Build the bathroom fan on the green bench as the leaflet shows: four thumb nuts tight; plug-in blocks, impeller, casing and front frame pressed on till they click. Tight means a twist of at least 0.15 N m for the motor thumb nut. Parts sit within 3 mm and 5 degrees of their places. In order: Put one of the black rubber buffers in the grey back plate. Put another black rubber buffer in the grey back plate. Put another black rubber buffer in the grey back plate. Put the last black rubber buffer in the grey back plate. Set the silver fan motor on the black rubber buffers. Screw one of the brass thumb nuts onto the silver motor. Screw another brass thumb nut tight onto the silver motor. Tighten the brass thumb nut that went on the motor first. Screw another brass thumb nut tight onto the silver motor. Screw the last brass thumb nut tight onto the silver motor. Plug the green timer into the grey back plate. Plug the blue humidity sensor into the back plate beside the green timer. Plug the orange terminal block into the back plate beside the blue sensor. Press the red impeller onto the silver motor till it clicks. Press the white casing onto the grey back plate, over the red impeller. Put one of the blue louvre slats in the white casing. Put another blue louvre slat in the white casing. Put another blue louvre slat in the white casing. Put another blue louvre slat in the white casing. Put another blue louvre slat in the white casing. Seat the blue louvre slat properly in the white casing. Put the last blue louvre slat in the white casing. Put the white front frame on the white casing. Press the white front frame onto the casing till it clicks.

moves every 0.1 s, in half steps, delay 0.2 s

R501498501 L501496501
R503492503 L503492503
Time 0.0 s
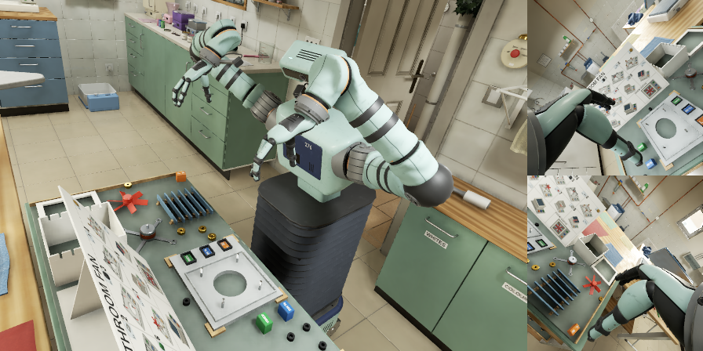C530 R457584490500600500421500438081t513490603i518589604m503589605e452566571 L512579397500600500579500562081t513510603i518411604m503410605e590577396

R504482504e506484503 L504482504e504482504
R506470506499500501500e510468507 L506468506499500501500e510464510
R506458506e513456507 L507456507e512450513
R506450506e514452506 L506450506e507448513
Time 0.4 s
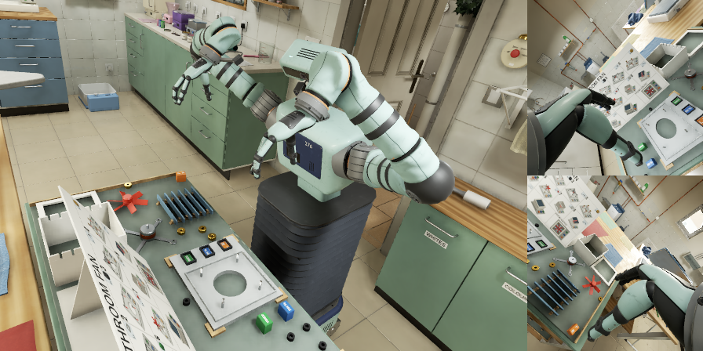C530 R458583490500600500421500438081t513490603i518589604m503589605e452564572 L512577397500600500579500562081t513510603i518411604m503410605e591575397

R503446503e514450503 L503446503e501448513
R500450500e513452502 L500450500e501452510
R500456500e511454503 L499456501e504454510
R500460500e510456505 L500458500e504456510
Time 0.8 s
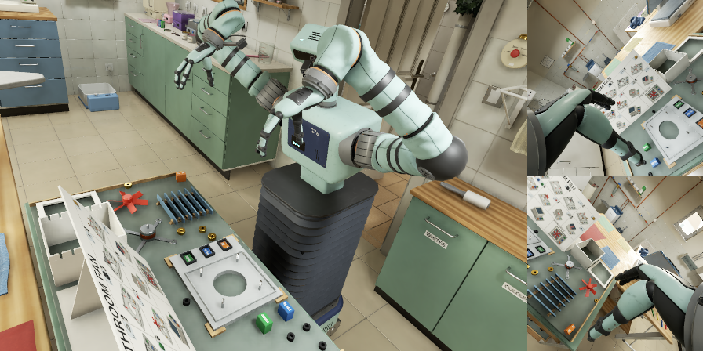C530 R459572491500600500421499438081t513490603i518589604m503589605e456553573 L513566398499600499578501562081t513510603i518411604m503410605e593564400

R501458501e510456505 L501458501e503458509
R501456504e510456505 L503456503e503456509
R500456503e510456505 L501456504e503454509
R501458501e510456502 L500458503e503456509
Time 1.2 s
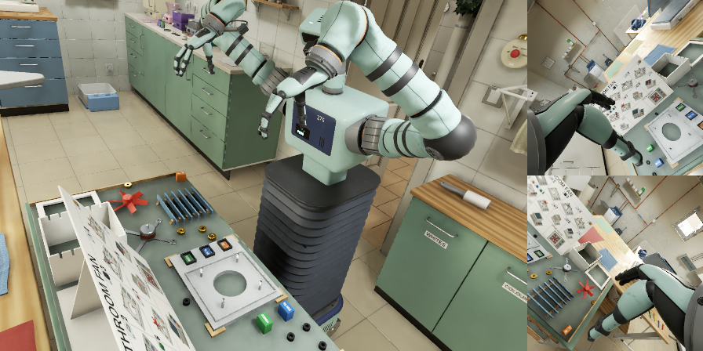C530 R458562491500600500421500438081t513490603i518589604m503589605e459543575 L513556397499600499579501562081t513510603i518411604m503410605e594553402

R500460500e508458500 L500458500e501458507
R500460500e508458500 L500460500e501460507
R500460500e507460502 L500462500e500460506
R499460501e507460502 L500460500e500460506
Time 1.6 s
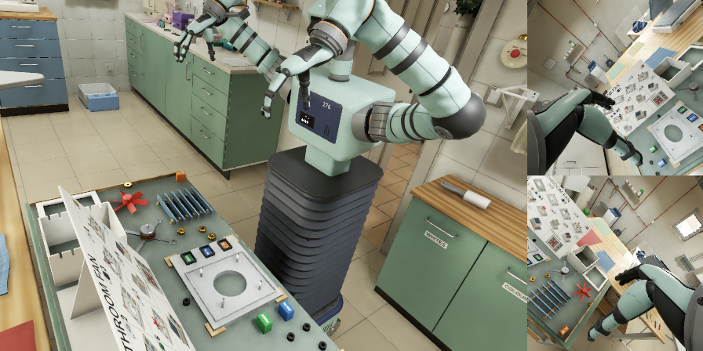C530 R458553491500600500421500438081t513490603i518589604m503589605e461533575 L513547397499600499579501562081t513510603i518411604m503410605e595543405

R500458503e507458502 L500458503e498458507
R501462501e507458502 L500460503e500460506
R500464500500500500500e506458500 L501464501e500460506
R500468500e504460502 L500470500e501462504
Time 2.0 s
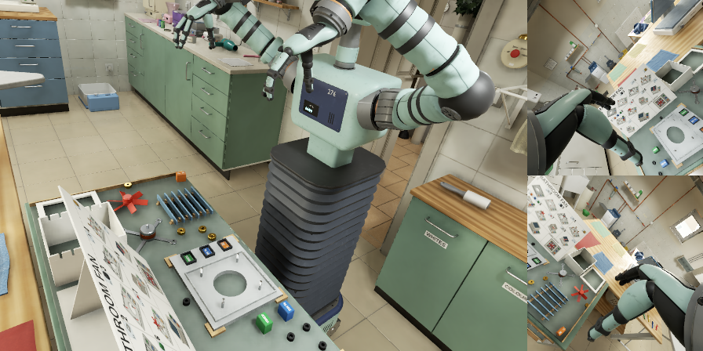C530 R458544491500600500421500438081t513490603i518589604m503589605e463523576 L512539397499600499579501562081t513510603i518411604m503410605e595533406

R500480500e501472501 L500480500e501472501
L500490500
hold
R500496503
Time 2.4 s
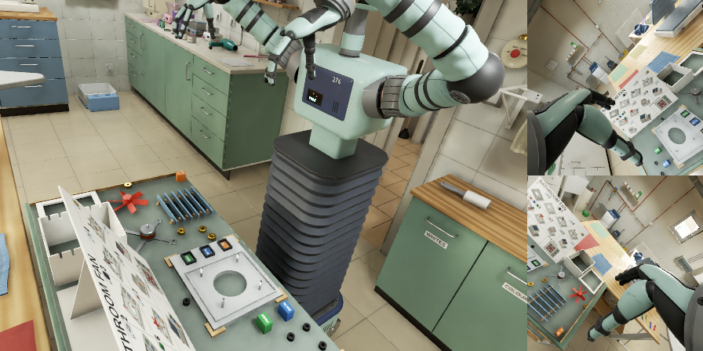C530 R458539490500600500421500438081t513490603i518589604m503589605e464515576 L512534397500600499579501562081t513510603i518411604m503410605e596525407

R500494503500500500500 L500494503500500500500
hold
L504494504
B502504500
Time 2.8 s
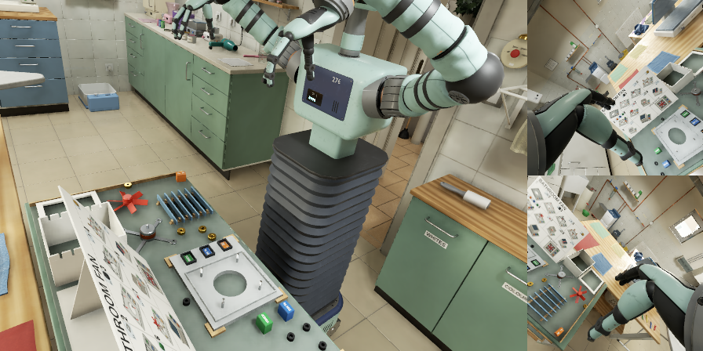C530 R457540490500600500421500438081t513490603i518589604m503589605e464515577 L512534397500600499579501562081t513510603i518411604m503410605e596526407

B507513501
B513523502
B517532503
B522541503
